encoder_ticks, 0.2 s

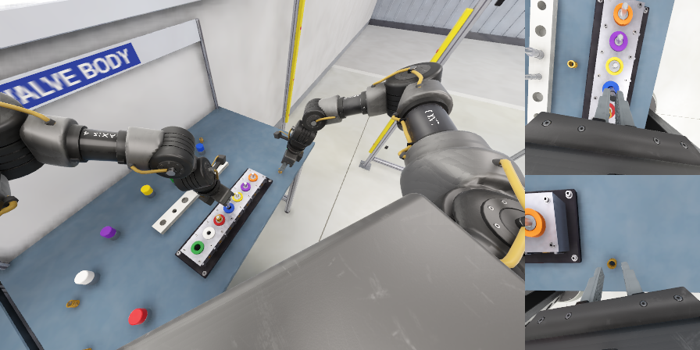R joints 90 49 -120 99 -45 -5 -88, 539 -334 51, 19 19 -96, 71 -70 0, 33. L joints 99 0 -114 109 -53 -11 -44, 443 -43 126, 14 -24 -96, -86 -50 0, 10. Torso joints 830. Base. Camera 117 -32 658, 54 -26 -80, -43 -90 0
3075,2609,687,3173,1536,1991,1045,33,3171,2051,754,3283,1440,1927,1547,10,830,0,0,2048

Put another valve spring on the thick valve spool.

3058,2599,687,3158,1548,1987,1041,33,3162,2049,747,3278,1442,1919,1542,0,830,0,0,2048
